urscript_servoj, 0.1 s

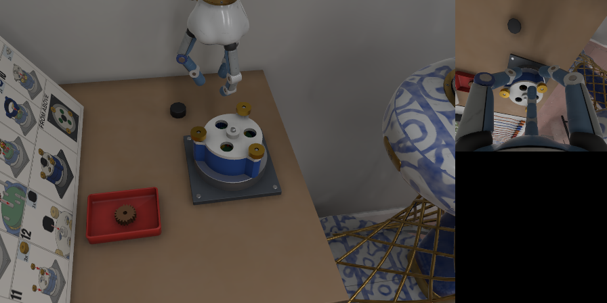R joints -18 41 -47 109 40 49 139, 480 -133 127, 0 1 -100, -99 16 0, 35, tips 0 -26 146, 22 11 146, -22 15 147. Torso joints 573. Base. Camera 568 404 565, -14 -64 -75, -99 16 5
servoj([-0.3226, 0.7127, -0.8281, 1.8987, 0.7007, 0.8523, 2.4308])
rq_move(191)
set_thumb([0.000, -0.026, 0.146])
set_index([0.022, 0.011, 0.146])
set_middle([-0.022, 0.015, 0.147])
set_torso([0.573])
set_base([0.000, 0.000, 0.0000])

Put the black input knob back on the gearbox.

servoj([-0.1636, 0.8131, -0.7167, 1.7282, 0.6849, 0.8635, 2.1743])
rq_move(178)
set_thumb([0.000, -0.029, 0.146])
set_index([0.026, 0.014, 0.146])
set_middle([-0.025, 0.016, 0.147])
